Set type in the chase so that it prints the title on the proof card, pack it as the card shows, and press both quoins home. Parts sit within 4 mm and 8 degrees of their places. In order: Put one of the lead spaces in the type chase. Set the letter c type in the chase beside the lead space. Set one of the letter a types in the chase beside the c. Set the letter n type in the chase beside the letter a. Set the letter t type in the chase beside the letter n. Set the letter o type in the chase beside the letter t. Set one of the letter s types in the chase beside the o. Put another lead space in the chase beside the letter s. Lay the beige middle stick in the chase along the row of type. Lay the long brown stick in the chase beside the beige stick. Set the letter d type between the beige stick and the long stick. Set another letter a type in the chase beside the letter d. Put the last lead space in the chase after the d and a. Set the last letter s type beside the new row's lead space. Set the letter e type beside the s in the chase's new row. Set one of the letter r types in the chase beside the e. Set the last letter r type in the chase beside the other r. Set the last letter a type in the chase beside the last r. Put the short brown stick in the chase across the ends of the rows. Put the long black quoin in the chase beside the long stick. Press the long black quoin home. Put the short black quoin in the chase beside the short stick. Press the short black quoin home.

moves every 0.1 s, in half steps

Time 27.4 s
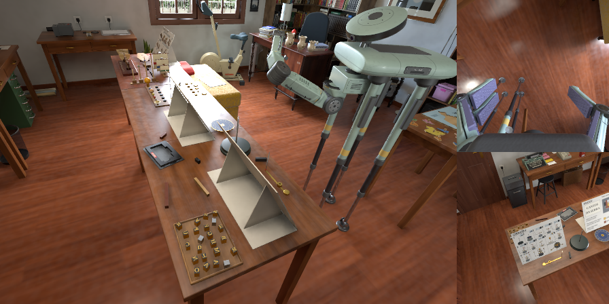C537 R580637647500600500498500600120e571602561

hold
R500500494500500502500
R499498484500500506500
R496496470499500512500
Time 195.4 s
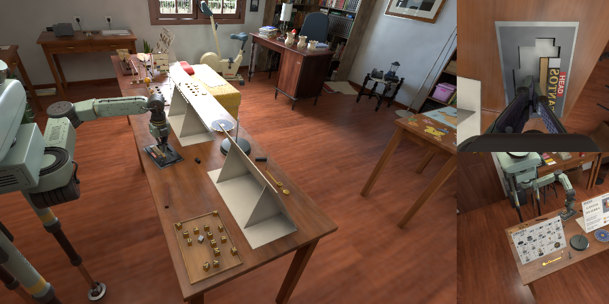C537 R430682492501600500423501437000e343628467

hold
hold
hold
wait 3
R502498502
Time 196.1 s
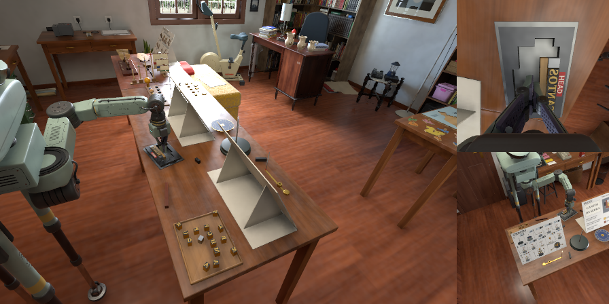C537 R430682491501600500423501437000e343628467

R504494504
R504488502
R502484500
R500476500
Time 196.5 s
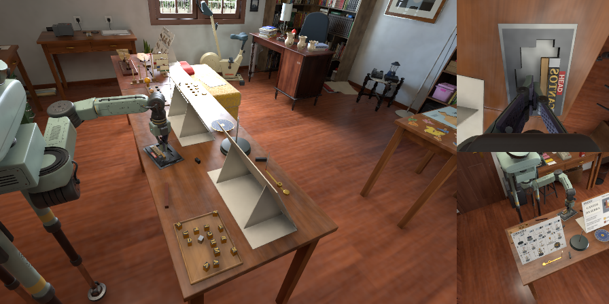C537 R430680492501600500423500437000e343627467

R500468500
R500458498e504474498
R502454492500502500524
R507460478500506500500
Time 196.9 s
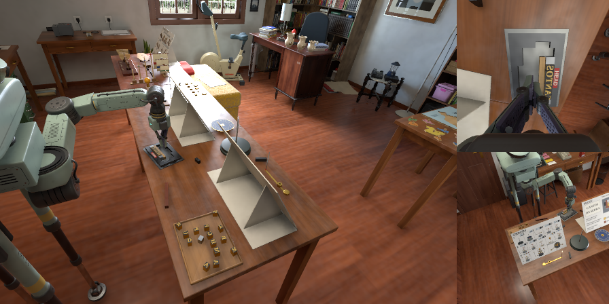C537 R430671491501600500422501437000e344622466

R511474457500508502500
R516486437500512502500e506486498
R521496419500516500500
R524500408500518500500e510494501
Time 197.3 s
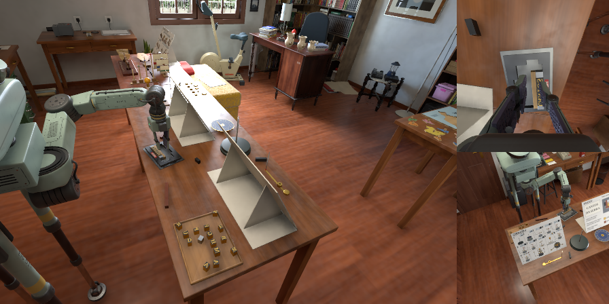C537 R433668479500600501417500444024e345620466

R528500402498520500500
R528500400498520500500e524490507
R526500400498520500500
R526502400500520500500e537488508
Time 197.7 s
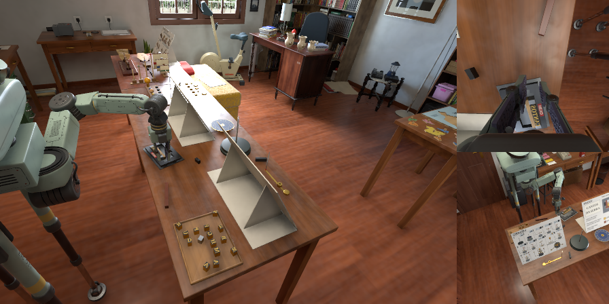C537 R439668458500600501410500456024e350618467

R526502398498520500500
R526500400498518500500e551486509
R524498406498518500500
R523500414498516500500e554484505
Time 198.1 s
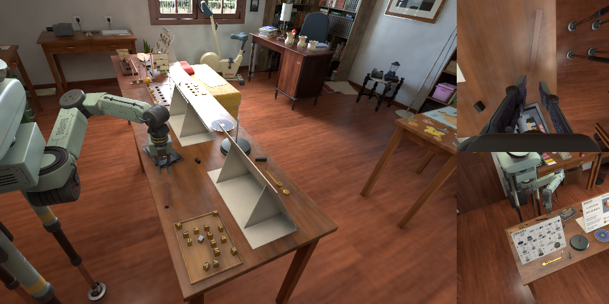C537 R444668437500600501405500469024e361615469

R519502425498514500500
R516506437500514500500
R515510449498510498500
R510522467498506498500
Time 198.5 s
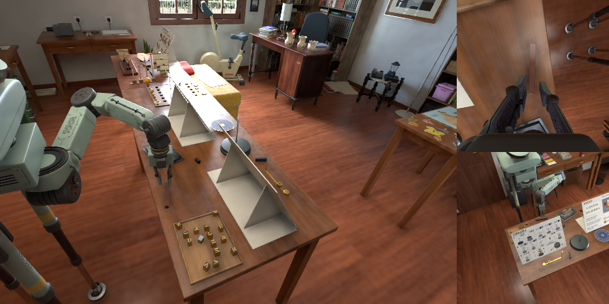C537 R448669423500600501402500478024e371613470

R505532484e514506503
R502534496500502500500
R502528498
R500522502
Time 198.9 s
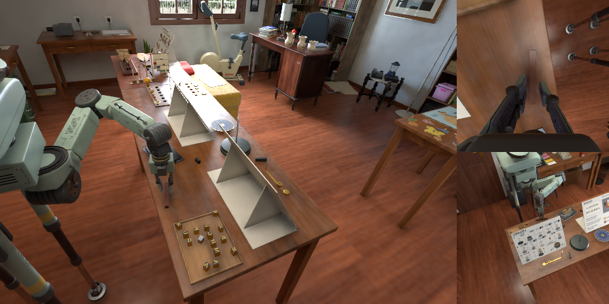C537 R449675421500600501402500480024e373615470

R500516502
hold
hold
hold
hold
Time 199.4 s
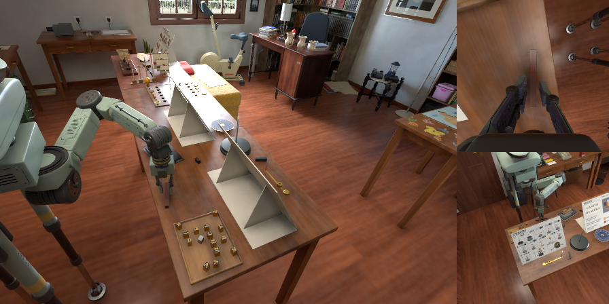C537 R449677421500600500402501480024e373616471

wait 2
R500502500498498502500
R500506500
R500510500
R500510500
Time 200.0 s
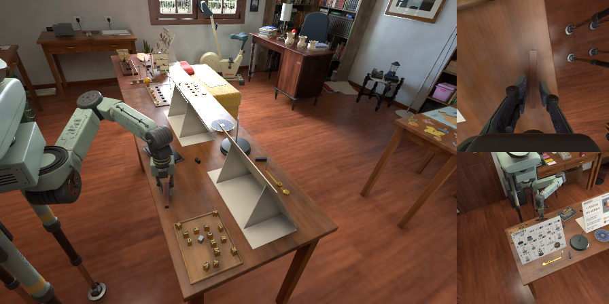C537 R449679421500600500402499479024e373617471

R498510500
R500510500
R500512500
R500510500
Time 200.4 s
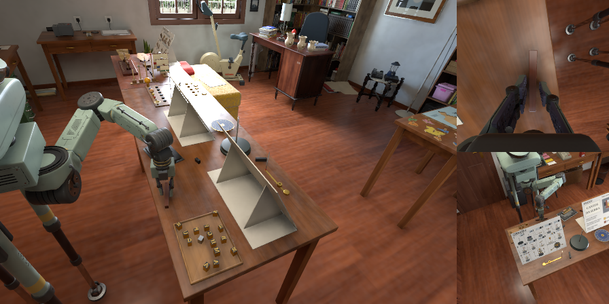C537 R449681421500600500402499479024e374618471

R500508500
hold
R500502500
hold
hold
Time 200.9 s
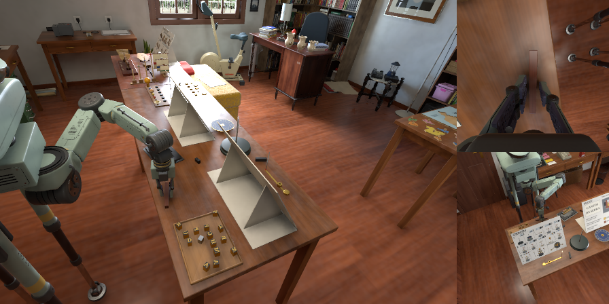C537 R449682421500600500402499479024e374619471

hold
hold
R500500500500500500485
hold
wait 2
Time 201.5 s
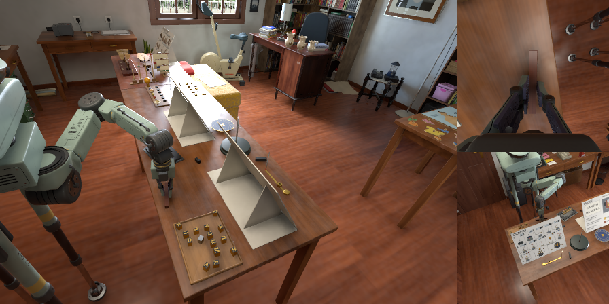C537 R449682421500600500402499479014e374619472

hold
hold
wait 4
R500494500
R500486500e496488496
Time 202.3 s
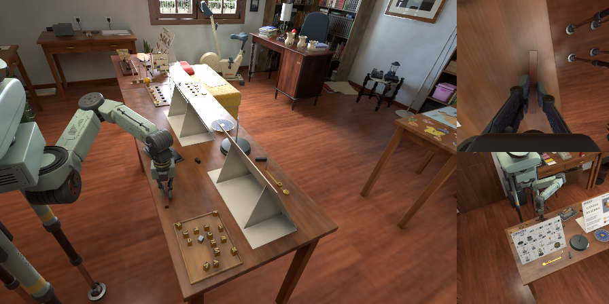C537 R449682421500600500402499479013e374619471

R500474500
R500466500
R500456500
R500446502
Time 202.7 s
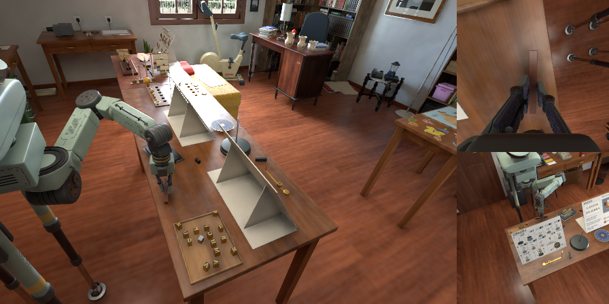C537 R449675421500600500402500479013e373615470

R500438504e493472490
R497440510500500500500
R492456537500494500500
R486476565500488500500e454502499
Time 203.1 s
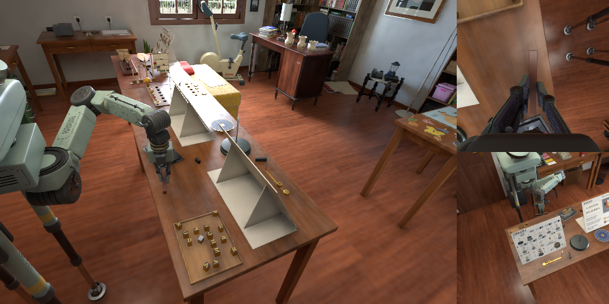C537 R448663425500600500403500478013e369611469

R481492585500484500500
R480498597502480500500e442514496
R478502600500480500500
R478502602502480500500e453512493
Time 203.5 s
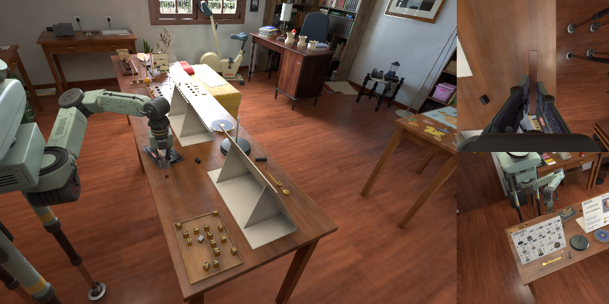C537 R444662444500600499406500465013e358615468

R478500602502480500500
R478500600502480502500e468506494
R478502602502482502500
R478500604502482500500e480504495
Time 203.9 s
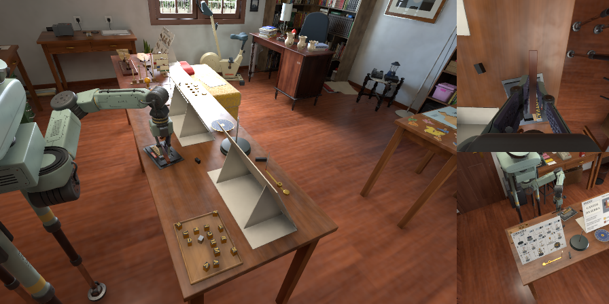C537 R440662463500600499412500453013e350617467

R478500602502480500500
R478498596502480500500
R483502583502484500500e496504500
R486508571502488500500
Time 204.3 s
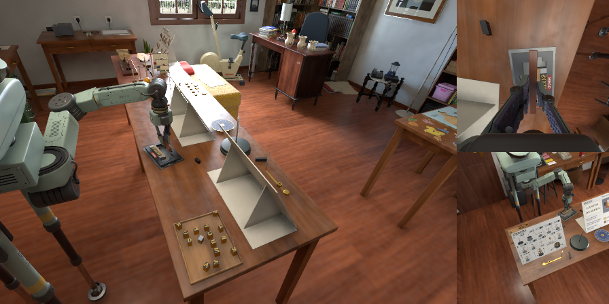C537 R435662486500600499420500441013e348619467

R491522549502490500500
R496538526
R501544512e496518502
R502544504
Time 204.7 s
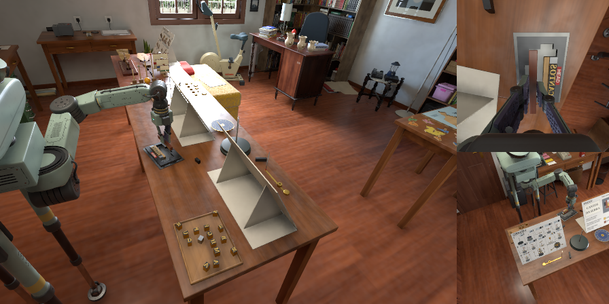C537 R433669493500600500422500437013e348622468

R500538500
R500532500
R500522500
R500514500
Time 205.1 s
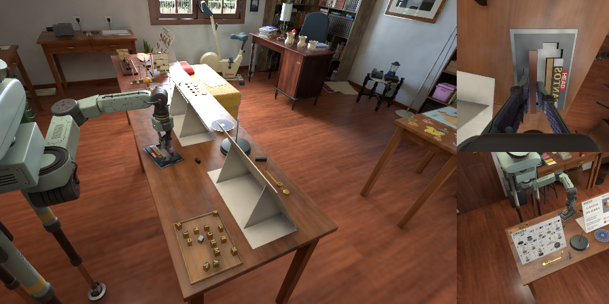C537 R433675493500600500422500437013e347626468

R500508500
hold
hold
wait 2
R500500498500498500500
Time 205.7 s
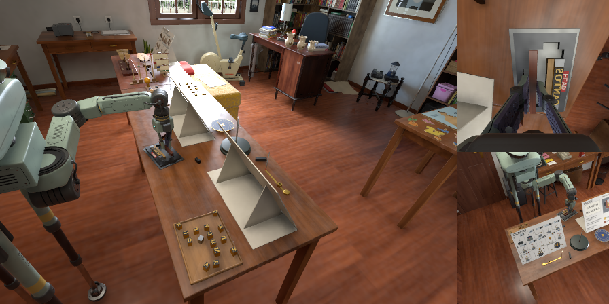C537 R433676493500600500422500437013e347627468

R500502496
R500504496
R500504498
R500504500
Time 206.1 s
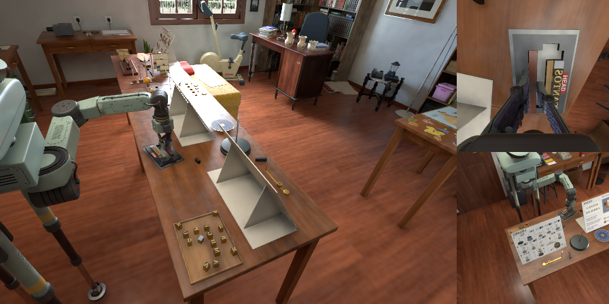C537 R433677492500600500423500436013e347627468

hold
R500502500
hold
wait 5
R500500502
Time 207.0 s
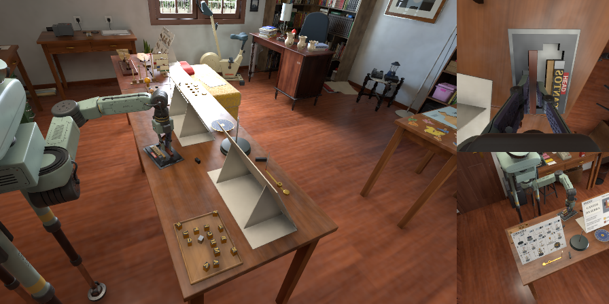C537 R433678492500600500423500436013e347627468

R500502502
hold
R500502500
R500504500e500494498
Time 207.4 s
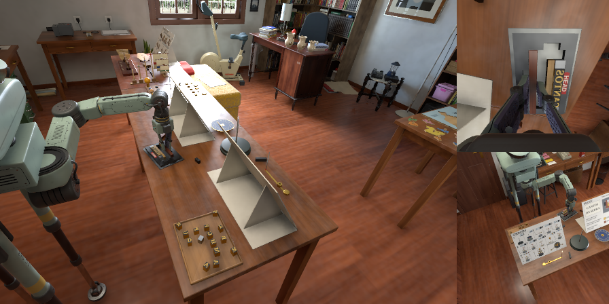C537 R433678493500600500423500436013e347627468

hold
R500504500
R500504500
R500506500
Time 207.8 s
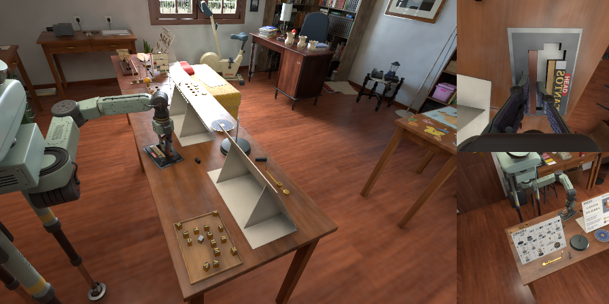C537 R433679493500600500423500437013e347627468

R500504500
R500504500
hold
R502502500
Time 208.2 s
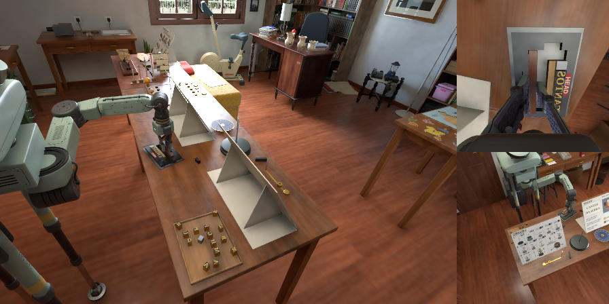C537 R433680493500600500423500436013e347627468

R502502502
hold
R502500502
hold
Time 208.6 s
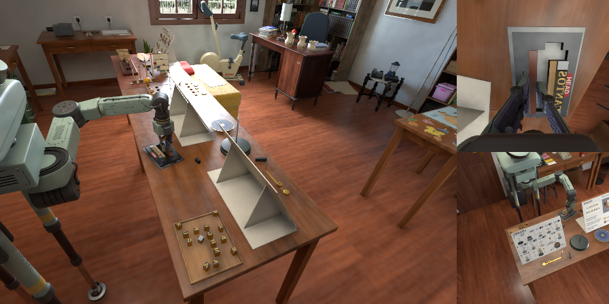C537 R434680493500600500423500437013e347628468

hold
R500500500
hold
hold
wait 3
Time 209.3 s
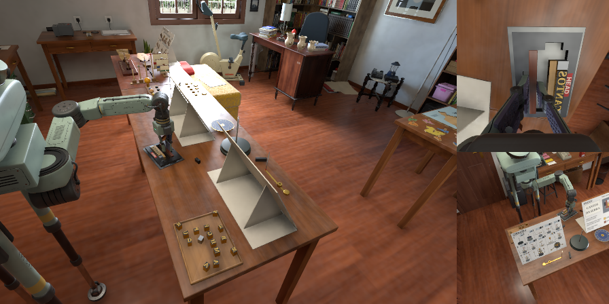C537 R434680493500600500423500437013e347628468

R500500500500500500514
R500500500500500500505
hold
hold
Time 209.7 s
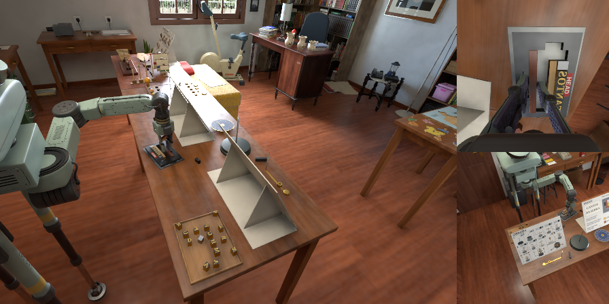C537 R434680493500600500423500437018e347628468

hold
hold
R500492500
R500484500
R500472500
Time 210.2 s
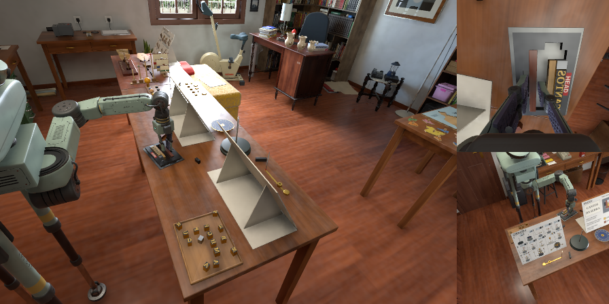C537 R434678493500600500423500436018e347627468

R500462500
R500450500
R500442498e508466496
R505442486500502500500
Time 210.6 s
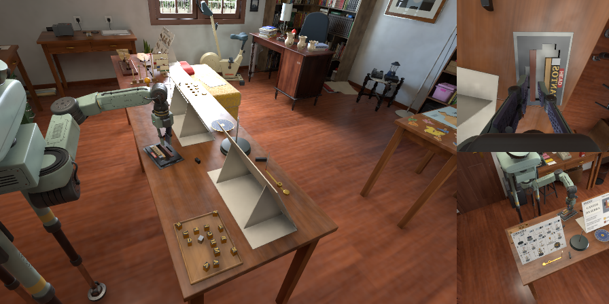C537 R434669493500600500423500437018e348622468

R512448469500504500500
R524472440500506500500
R533490416500508502500e516484499
R536498400500510502500
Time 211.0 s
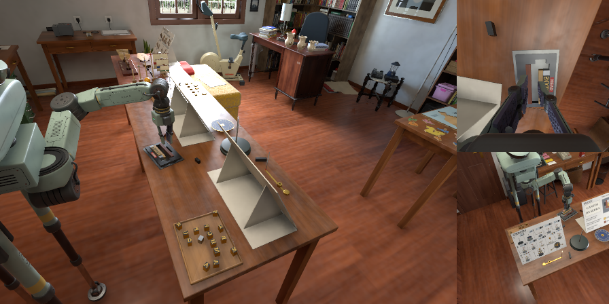C537 R438662481500600501420500440018e351618467

R536498398498510500500e526484502
R538498397498510500500
R538500393498510500500e540484506
R538502395498510500500
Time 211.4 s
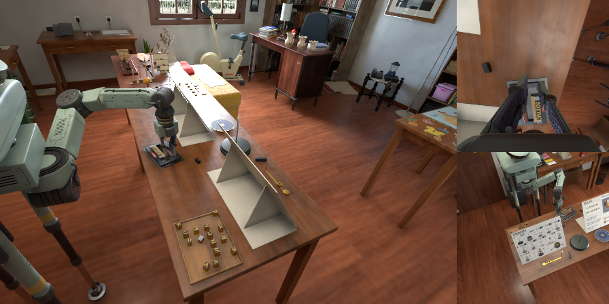C537 R446661459499600501416500446018e357615468

R540502395498510498500e552484505
R540502395498510498500
R538502395498510500500e568478500
R538502395498510500500
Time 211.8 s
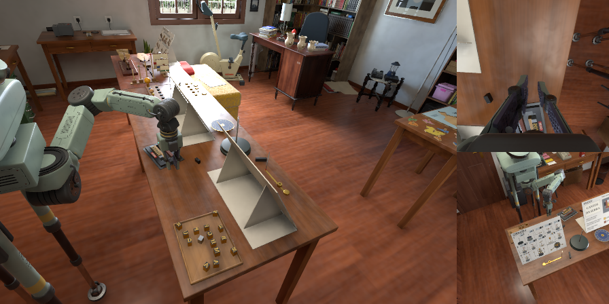C537 R454662437500600500412500452018e370611469

R540500395500510500500
R540500395500510500500e594508496
R538500395498510500500
R538500395498510500500
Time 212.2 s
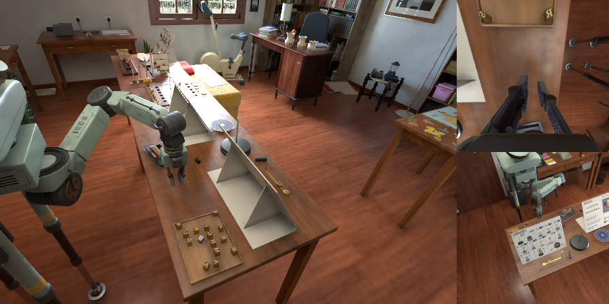C537 R462662415499600500409499459018e390610467

R538498397498510498500
R540500395498510498500e607510473
R538500397498510500500
R538500399500510500500
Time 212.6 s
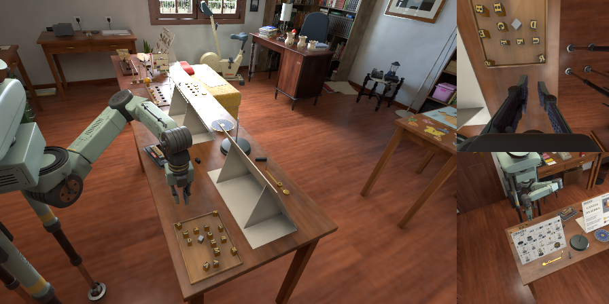C537 R470662393499600500406499466018e412610461

R536500402500510498500
R534500408498510498500e577490443
R531504418498508500500
R524512436500506498500e558516460
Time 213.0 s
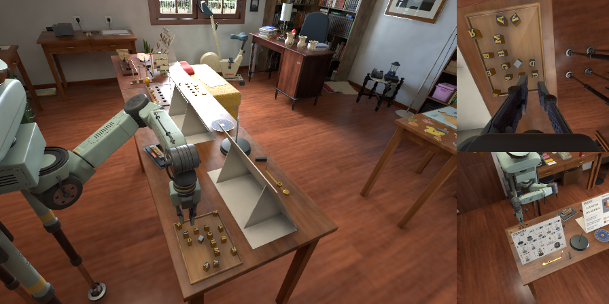C537 R477662373499600500404499472018e429608449

R515526457500504498500e547540479
R507540478
R504546492
R500542500
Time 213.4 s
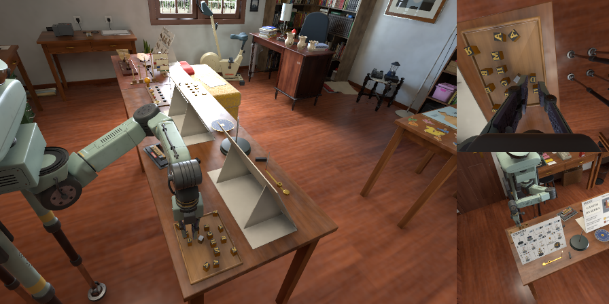C537 R479669367499600500403500474018e436615446

R500536500
R500526500
R500516500
hold
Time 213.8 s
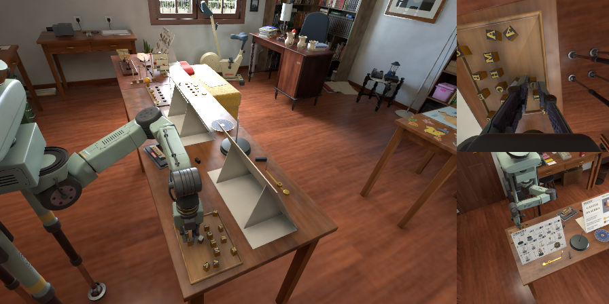C537 R479675367500600500403500474018e437618446

R498502500
hold
R500500500
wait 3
R500502502
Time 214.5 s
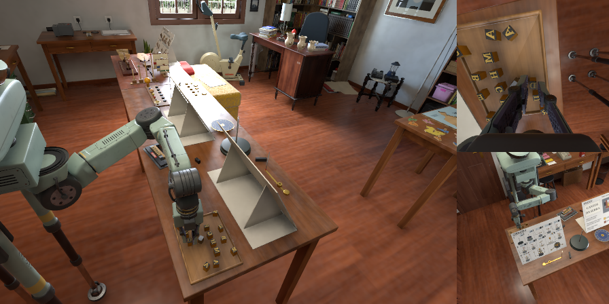C537 R479675367500600500403500474018e437618446

R498504506500502500500
R497506510
R498508506
R500510502
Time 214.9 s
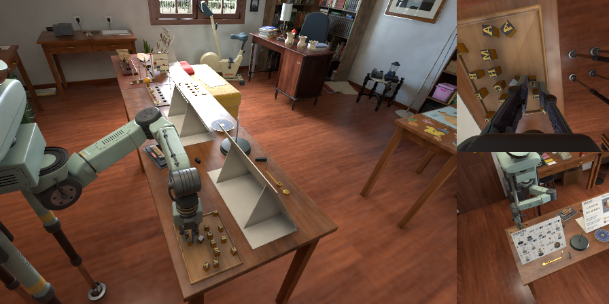C537 R479677368500600500403500475018e436619448

R500510500
R500508500
R500508500
R500508500
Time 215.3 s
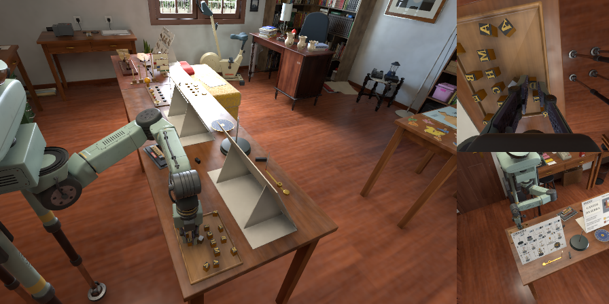C537 R479679368500600500403500475018e436620448

R500506500
hold
hold
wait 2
R500500500500500500491
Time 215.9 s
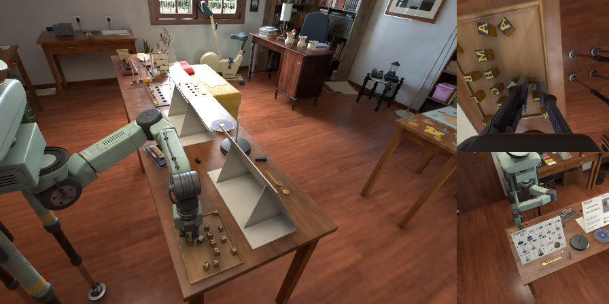C537 R479679368500600500403500475018e436620448

hold
hold
hold
hold
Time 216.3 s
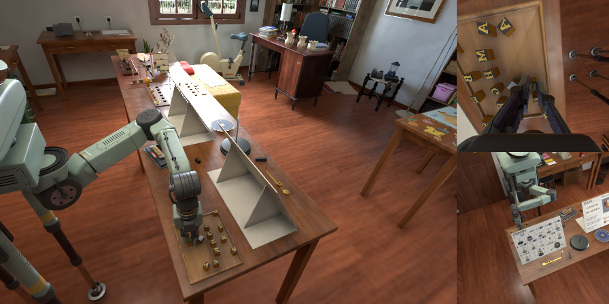C537 R479679368500600500403500475013e436620448

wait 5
R500492500
R502484500e496488498
R502472500
R500462500
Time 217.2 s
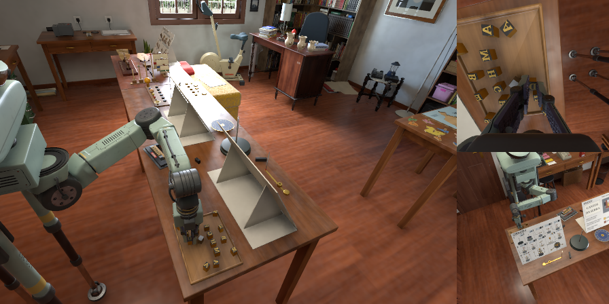C537 R479676368500600500403500475013e436618447

R500452500
R500446502e494474496
R495444512500502500500
R488452531500506500500
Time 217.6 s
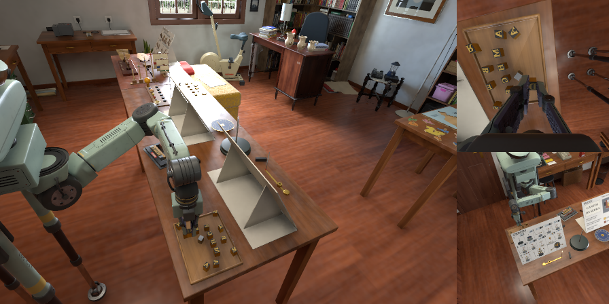C537 R479665369500600500403500475013e434614447

R477470557500514500500e452500539
R467490582500520502500
R460500597500524502500e424528563
R458502601500524502500
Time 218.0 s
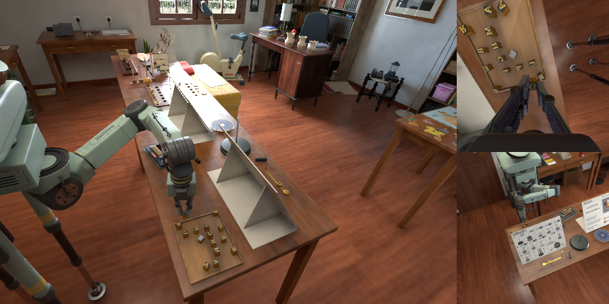C537 R472661385500600499401500488013e421617458

R456500601500526500500e403512554
R456500599500526500500e395496545
R454500601502524502500e386486535
R456500601500524502500e389494527
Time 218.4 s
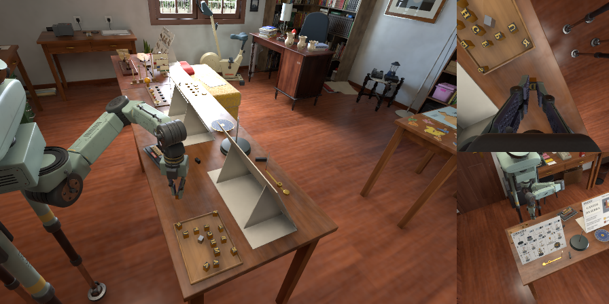C537 R464661403500600499400500505013e399618468

R458500601500524500500e397506522
R458498601500524500500e397498512
R458500599502524500500e402496504
R456500603502526500500e402488496
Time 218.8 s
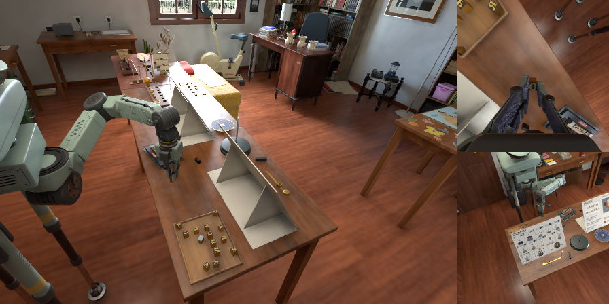C537 R454662427500600499403500524013e377618471

R456498601502526500500e412500495
R458500597502524500500e421498491
R458500599500524500500e427496486
R458498599500526502500
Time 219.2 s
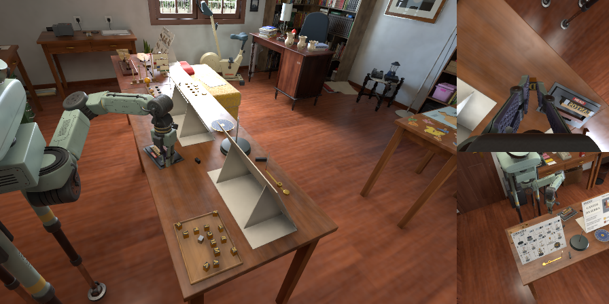C537 R445661448500600499409501541013e359618470

R456500601502526500500e443502485
R456502603502524500500e445490481
R456498601502524500500e457498485
R458498599502526500500e467508490
